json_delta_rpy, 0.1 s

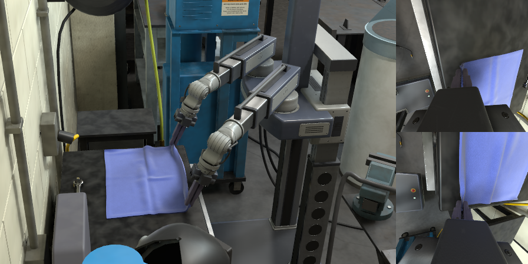R 493 232 32, 38 0 -93, 93 0 38, 4. L 491 618 31, 37 0 -93, 93 1 37, 4. Camera 748 2061 1137, -16 -85 -50, -99 17 4

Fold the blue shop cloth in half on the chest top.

{"right": {"position": {"x": 5.5, "y": -0.1, "z": 15.1}, "rotation": {"roll": -0.1, "pitch": -6.0, "yaw": -0.1}, "grip": 0.00}, "left": {"position": {"x": 5.5, "y": -0.4, "z": 14.8}, "rotation": {"roll": 0.0, "pitch": -6.2, "yaw": -0.1}, "grip": 0.00}}
